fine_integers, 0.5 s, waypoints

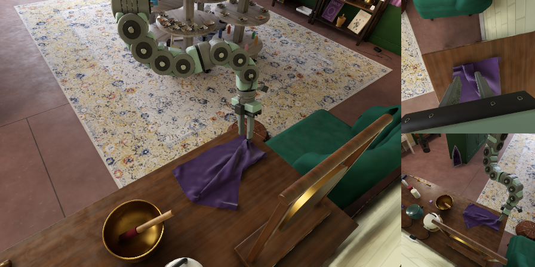R 437 260 49, 30 -7 -95, 95 5 30, 34. Base. Camera 854 -314 775, -52 43 -74, 59 80 5
43696,26005,4876,19895,20610,2338,3353,0,0,0

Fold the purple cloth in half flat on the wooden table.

49071,19740,8273,21225,21427,1238,3352,-2,2,0
